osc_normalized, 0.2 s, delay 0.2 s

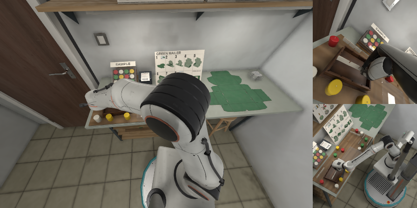R 415 529 88, 14 -4 -99, 96 27 12, 0, tips 21 58 176, 23 76 177, 9 64 90, -15 61 79, -31 60 72. Camera 13 171 697, 58 10 -81, 18 -98 0

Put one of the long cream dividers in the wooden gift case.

[-0.001, -0.001, -0.025, 0.000, 0.000, 0.000, 1.00, 0.000, 0.000, 0.000, 0.000, 0.000, 0.000, 0.000, 0.000, 0.000, 0.000, 0.000, 0.000, 0.000, 0.000, 0.000]
